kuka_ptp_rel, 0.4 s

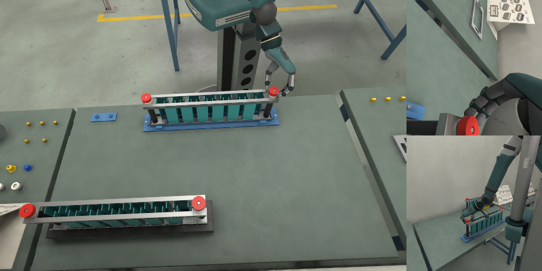R joints -95 30 131 -25 -40, 24 490 159, 37 27 -89, -60 80 0, 26, tips 15 27 123, 24 68 125, 6 68 125. Torso joints 736. Base. Camera 420 900 773, -16 -48 -86, -93 37 -4

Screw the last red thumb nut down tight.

PTP_REL {A1 0.44, A2 -0.48, A3 -1.47, A4 4.19, A5 7.24}
GRIP(10.3)
SET_thumb({thumb_x -0.1, thumb_y 2.0, thumb_z 0.1})
SET_index({index_x -0.5, index_y -2.5, index_z -0.6})
SET_middle({middle_x 0.6, middle_y -2.2, middle_z 0.2})
